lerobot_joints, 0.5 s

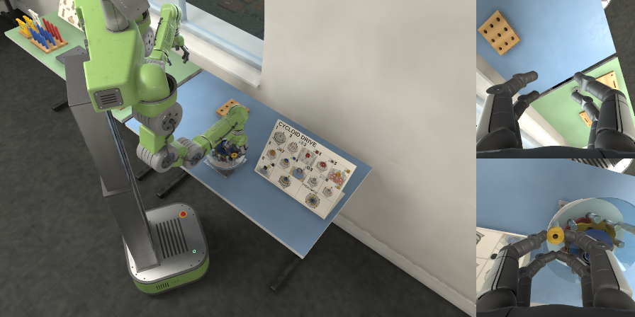R joints -31 -10 46 57 143 112 43, 426 12 144, 0 0 -100, -67 74 0, 20, tips 18 -18 146, 18 18 146, -18 6 142, -18 -6 142. L joints 58 -27 87 57 113 156 51, 282 519 349, 1 0 -100, -100 6 -1, 56, tips 19 36 146, 18 -36 146, -18 -36 146, -18 36 146. Torso joints 847. Base. Camera 17 -1002 1462, 24 58 -78, 94 -34 4
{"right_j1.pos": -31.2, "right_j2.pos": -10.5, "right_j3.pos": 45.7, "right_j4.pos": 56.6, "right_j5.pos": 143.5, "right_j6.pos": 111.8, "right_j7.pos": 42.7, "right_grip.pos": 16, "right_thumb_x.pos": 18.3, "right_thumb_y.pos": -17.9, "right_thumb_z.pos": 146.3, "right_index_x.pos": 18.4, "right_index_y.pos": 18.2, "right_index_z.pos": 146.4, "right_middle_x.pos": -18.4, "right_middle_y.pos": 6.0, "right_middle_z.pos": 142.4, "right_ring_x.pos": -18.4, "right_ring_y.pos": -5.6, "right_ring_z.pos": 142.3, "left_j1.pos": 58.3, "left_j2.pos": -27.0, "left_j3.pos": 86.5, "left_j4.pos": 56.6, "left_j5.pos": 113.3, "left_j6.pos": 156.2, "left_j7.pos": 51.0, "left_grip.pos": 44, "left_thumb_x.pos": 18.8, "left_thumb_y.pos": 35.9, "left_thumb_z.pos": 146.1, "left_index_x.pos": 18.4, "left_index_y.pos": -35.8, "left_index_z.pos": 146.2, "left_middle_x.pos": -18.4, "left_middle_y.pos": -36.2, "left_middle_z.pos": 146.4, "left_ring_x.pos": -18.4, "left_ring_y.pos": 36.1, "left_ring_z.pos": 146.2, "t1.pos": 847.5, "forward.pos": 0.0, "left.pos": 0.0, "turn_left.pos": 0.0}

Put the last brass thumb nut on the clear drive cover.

{"right_j1.pos": -28.8, "right_j2.pos": -9.0, "right_j3.pos": 39.2, "right_j4.pos": 63.9, "right_j5.pos": 141.4, "right_j6.pos": 115.3, "right_j7.pos": 103.8, "right_grip.pos": 4, "right_thumb_x.pos": 18.4, "right_thumb_y.pos": -2.8, "right_thumb_z.pos": 140.3, "right_index_x.pos": 20.4, "right_index_y.pos": -3.7, "right_index_z.pos": 137.5, "right_middle_x.pos": -18.4, "right_middle_y.pos": -2.1, "right_middle_z.pos": 138.4, "right_ring_x.pos": -18.4, "right_ring_y.pos": 2.7, "right_ring_z.pos": 138.4, "left_j1.pos": 58.3, "left_j2.pos": -27.0, "left_j3.pos": 86.5, "left_j4.pos": 56.6, "left_j5.pos": 113.2, "left_j6.pos": 156.2, "left_j7.pos": 51.0, "left_grip.pos": 45, "left_thumb_x.pos": 18.8, "left_thumb_y.pos": 36.1, "left_thumb_z.pos": 146.1, "left_index_x.pos": 18.4, "left_index_y.pos": -36.1, "left_index_z.pos": 146.3, "left_middle_x.pos": -18.4, "left_middle_y.pos": -36.5, "left_middle_z.pos": 146.4, "left_ring_x.pos": -18.4, "left_ring_y.pos": 36.4, "left_ring_z.pos": 146.2, "t1.pos": 847.4, "forward.pos": 0.0, "left.pos": 0.0, "turn_left.pos": 0.0}
